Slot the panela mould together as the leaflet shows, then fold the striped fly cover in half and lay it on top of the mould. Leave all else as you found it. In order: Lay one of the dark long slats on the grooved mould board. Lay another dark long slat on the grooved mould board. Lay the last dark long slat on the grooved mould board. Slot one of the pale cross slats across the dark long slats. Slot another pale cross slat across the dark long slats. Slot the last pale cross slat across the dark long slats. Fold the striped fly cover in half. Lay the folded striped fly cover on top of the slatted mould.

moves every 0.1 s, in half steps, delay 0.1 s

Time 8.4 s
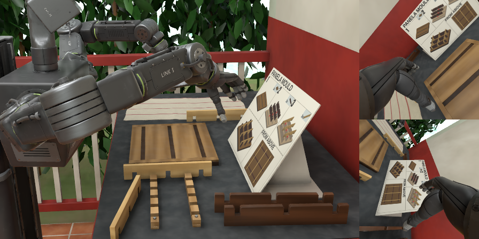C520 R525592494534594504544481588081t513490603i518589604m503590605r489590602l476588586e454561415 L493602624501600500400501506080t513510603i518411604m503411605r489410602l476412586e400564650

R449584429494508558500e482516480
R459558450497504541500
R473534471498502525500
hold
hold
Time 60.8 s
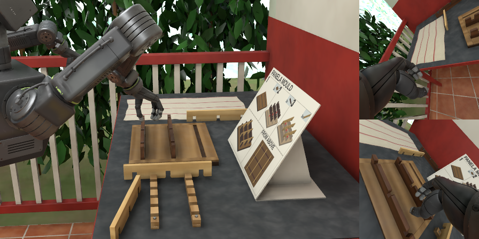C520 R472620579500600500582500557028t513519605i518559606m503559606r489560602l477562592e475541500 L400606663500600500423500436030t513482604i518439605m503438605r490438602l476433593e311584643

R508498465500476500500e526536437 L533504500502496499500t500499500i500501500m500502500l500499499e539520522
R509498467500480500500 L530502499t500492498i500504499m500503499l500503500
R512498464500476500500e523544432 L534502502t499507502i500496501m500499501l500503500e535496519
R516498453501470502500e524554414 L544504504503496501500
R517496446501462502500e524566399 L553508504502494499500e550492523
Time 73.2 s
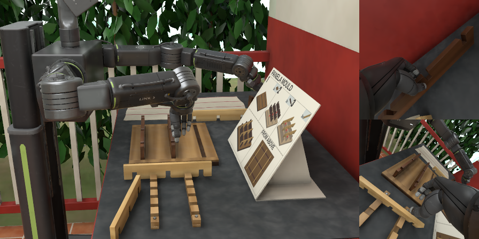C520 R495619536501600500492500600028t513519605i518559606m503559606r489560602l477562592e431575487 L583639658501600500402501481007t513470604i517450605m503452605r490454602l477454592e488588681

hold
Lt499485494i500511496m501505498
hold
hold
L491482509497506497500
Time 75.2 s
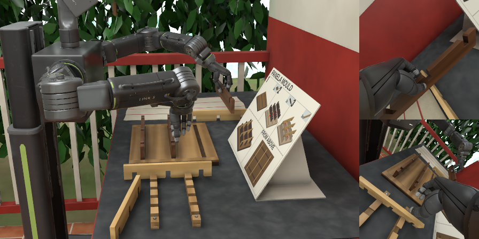C520 R495619536500600500492500600028t513519605i518559606m503559606r489560602l477562592e431575487 L536621661507600493400507505007t513471604i517450605m504452605r490454602l477454592e462580725

L419504421
L429506409499506503500
L439506402e544484457
L445506400498504501500e550470446
L454504396498504501500e556450430
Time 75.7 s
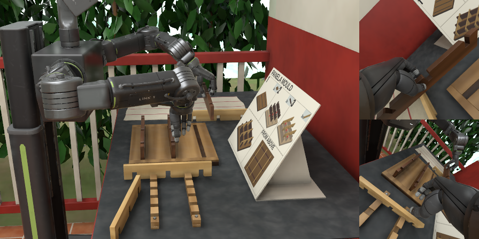C520 R495619536500600500492500600028t513519605i518559606m503559606r489560602l477562592e431575487 L521623643506600493401506509007t512471604i517451605m503452605r490454602l477454592e467577719

L461504392e558438416
L471504390e558430401
L479506388e552432390
L482508389e547440383
L483510391e541448380
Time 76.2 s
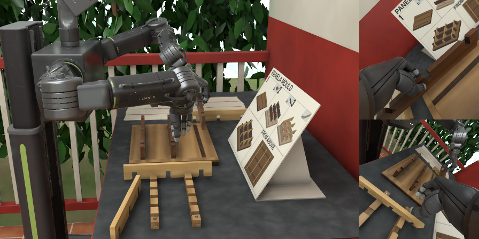C520 R495619536501600500492500600028t513519605i518559606m503559606r489560602l477562592e431575487 L515624621505600493401506510007t512471604i517451605m503452605r490454602l477454592e478564701

L485514401
L489518415
L493524437e524504429
L496526458
L499520478
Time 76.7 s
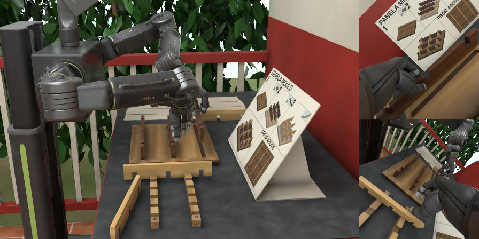C520 R495619536501600500492500600028t513519605i518559606m503559606r489560602l477562592e431575487 L514628605505600493401506510007t512471604i517451605m503452605r490454602l477454592e484561683

hold
L497504499
hold
hold
hold
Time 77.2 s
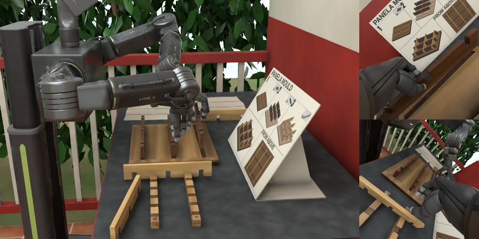C520 R495619536501600500492500600028t513519605i518559606m503559606r489560602l477562592e431575487 L513630604505600492401506510007t512471604i517451605m503452605r490454602l477454592e484562682

L499506503500498500500
L501514502t500484494i500509497m500503499r499501499
L501522502500496500500
L500526500500494500500
L498524501
L498518501498496501500
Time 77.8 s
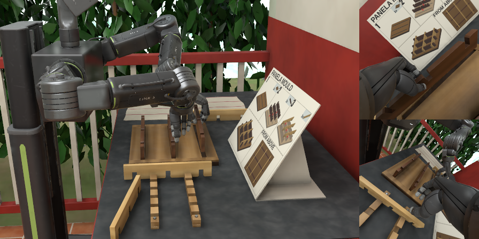C520 R495619536501600500492500600028t513519605i518559606m503559606r489560602l477562592e431575487 L514633604505600493400506508007t512471604i517451605m503452605r489453601l477454592e486565680

L499512503
L499508503498498501500
hold
hold
hold
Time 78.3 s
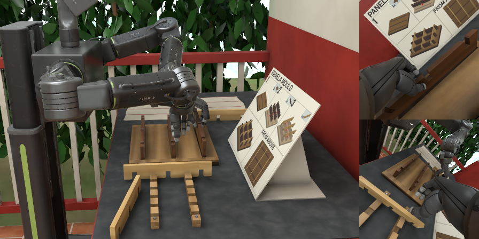C520 R495619536501600500492500600028t513519605i518559606m503559606r489560602l477562592e431575487 L514636604505600492400505506007t512471604i517451605m503452605r489453601l477454592e486566680

hold
L496498502
L496500502
L496502502
L496504502
L496506502r501500500l499501500
L497508503
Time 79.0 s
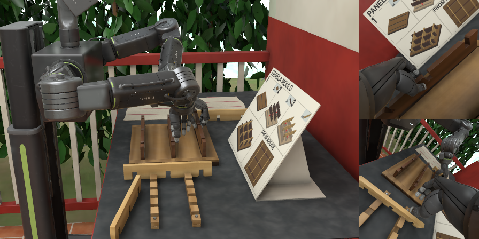C520 R495619536501600500492500600028t513519605i518559606m503559606r489560602l477562592e431575487 L514637604505600492400505506007t512471604i517451605m503452605r489453602l477454592e486567680

L497510503499500498500
L497510503497500499500
L497510503495500498500
L497508503
L499508503495500498500
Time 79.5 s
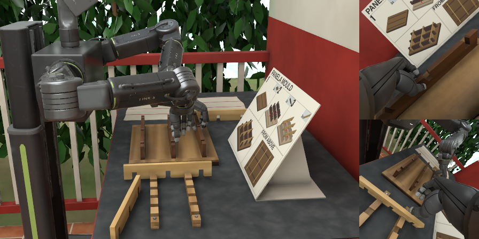C520 R495619536501600500492500600028t513519605i518559606m503559606r489560602l477562592e431575487 L513639604505599490400506506007t512471604i517451605m503452605r490453602l476455592e486568681

L499506503496500500500
L499506503
Lt500485495i500510496l501501499
hold
hold
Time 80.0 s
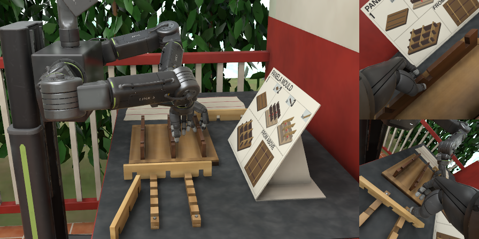C520 R495619536501600500492500600028t513519605i518559606m503559606r489560602l477562592e431575487 L514640604505599489400506506007t512471604i518451605m503452605r490453602l477455591e487570681

Lt500492498i500505499m500502500
Lt500500499i499500500m500500501l500500501
Lt500501500i500499500m500499500r500499500l500499500
Lt500501500i500498500m500498500r500498500l500498500
Lt500502500i500498500m500497499r500497500l500497500
Lt500502500i500497500m500497500r500496500l499496500
Lt500508500i500492500m500491500r500490500l500488500
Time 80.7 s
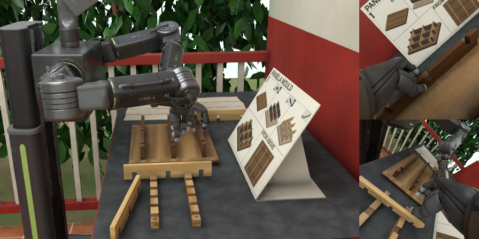C520 R495619536501600500492500600028t513519605i518559606m503559606r489560602l477562592e431575487 L514640604505599489400506506012t513474604i518448606m503449605r490450602l477452592e487570681

Lt500507500l500490500
Lr500493500l500492500
Ll500495500
hold
hold
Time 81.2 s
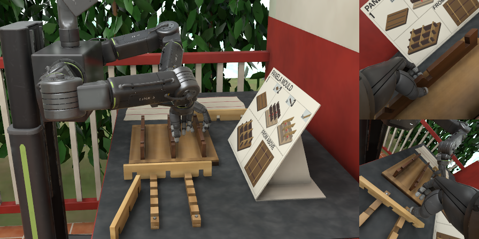C520 R495619536501600500492500600028t513519605i518559606m503559606r489560602l477562592e431575487 L514640604505599489400506506027t513481604i518440606m503441606r490440602l477440592e487570681

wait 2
L498494501e498492496
L498488501
L498476501
L498464501
L497452503
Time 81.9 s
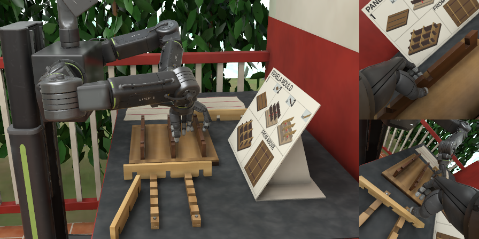C520 R495619536501600500492500600028t513519605i518559606m503559606r489560602l477562592e431575487 L514638604505599489400506506028t513481604i518440606m503441606r490440602l477439592e486567681

L497440503
L497446503
L498462501
hold
hold
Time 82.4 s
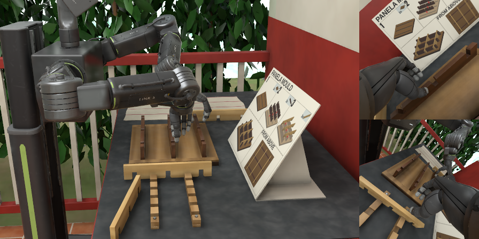C520 R495619536501600500492500600028t513519605i518559606m503559606r489560602l477562592e431575487 L513629604505599489400506506028t513481604i518440606m503441606r490440602l477439592e484563683

hold
hold
L500494513502506499500e494492511
L503490525504514500500
L509484542507524501500
